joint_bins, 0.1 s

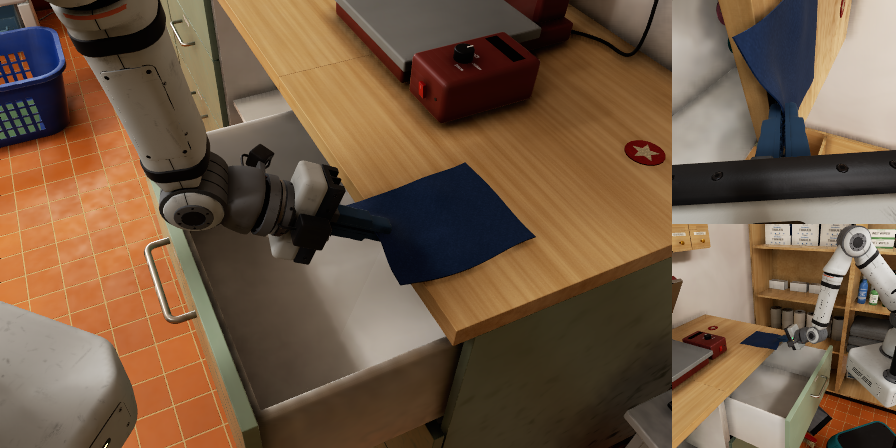R joints -73 37 133 -132 58 74, 345 460 277, 79 45 -41, 29 31 90, 2. Torso joints 489. Camera 477 -40 818, -24 65 -72, 94 35 0

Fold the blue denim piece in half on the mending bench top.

132 118 121 149 102 97 1 128
